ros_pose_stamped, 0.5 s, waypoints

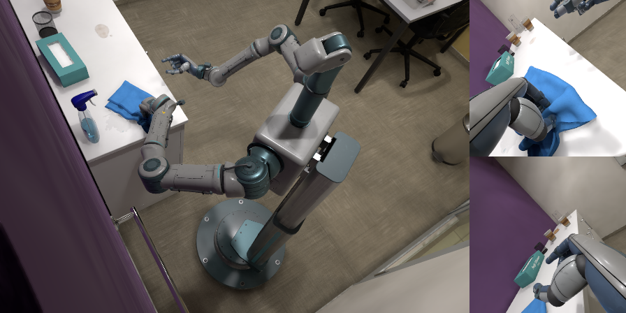R 673 -166 917, 55 83 -6, 83 -55 9, 23, tips 16 19 122, 15 76 123, 6 36 86, -9 31 79, -18 32 70. L 599 14 819, 1 -1 -100, -95 31 -2, 5, tips 16 -40 120, 21 -61 122, 4 -60 122, -13 -55 120, -28 -57 107. Camera -8 662 2075, 15 -48 -87, -83 -54 15
right_pose: {position: {x: 0.6728, y: -0.1658, z: 0.9172}, orientation: {x: -0.624, y: -0.372, z: -0.620, w: 0.297}}
right_gripper: {position: 0.0227}
right_thumb: {thumb_x: 0.0156, thumb_y: 0.0186, thumb_z: 0.1224}
right_index: {index_x: 0.0150, index_y: 0.0763, index_z: 0.1232}
right_middle: {middle_x: 0.0062, middle_y: 0.0363, middle_z: 0.0865}
right_ring: {ring_x: -0.0088, ring_y: 0.0315, ring_z: 0.0785}
right_little: {little_x: -0.0185, little_y: 0.0319, little_z: 0.0702}
left_pose: {position: {x: 0.5989, y: 0.0140, z: 0.8187}, orientation: {x: -0.587, y: 0.810, z: -0.008, w: 0.002}}
left_gripper: {position: 0.0050}
left_thumb: {thumb_x: 0.0165, thumb_y: -0.0403, thumb_z: 0.1198}
left_index: {index_x: 0.0213, index_y: -0.0608, index_z: 0.1223}
left_middle: {middle_x: 0.0041, middle_y: -0.0598, middle_z: 0.1222}
left_ring: {ring_x: -0.0126, ring_y: -0.0550, ring_z: 0.1199}
left_little: {little_x: -0.0277, little_y: -0.0569, little_z: 0.1075}

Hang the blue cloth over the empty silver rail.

right_pose: {position: {x: 0.6736, y: -0.1647, z: 0.9167}, orientation: {x: -0.625, y: -0.372, z: -0.619, w: 0.297}}
right_gripper: {position: 0.0221}
right_thumb: {thumb_x: 0.0155, thumb_y: 0.0188, thumb_z: 0.1224}
right_index: {index_x: 0.0149, index_y: 0.0762, index_z: 0.1232}
right_middle: {middle_x: 0.0062, middle_y: 0.0364, middle_z: 0.0866}
right_ring: {ring_x: -0.0091, ring_y: 0.0317, ring_z: 0.0774}
right_little: {little_x: -0.0182, little_y: 0.0321, little_z: 0.0706}
left_pose: {position: {x: 0.6213, y: 0.0922, z: 0.8147}, orientation: {x: -0.703, y: 0.711, z: -0.010, w: -0.002}}
left_gripper: {position: 0.0000}
left_thumb: {thumb_x: 0.0172, thumb_y: -0.0549, thumb_z: 0.1127}
left_index: {index_x: 0.0205, index_y: -0.0483, index_z: 0.1184}
left_middle: {middle_x: 0.0043, middle_y: -0.0546, middle_z: 0.1202}
left_ring: {ring_x: -0.0126, ring_y: -0.0548, ring_z: 0.1198}
left_little: {little_x: -0.0277, little_y: -0.0568, little_z: 0.1076}
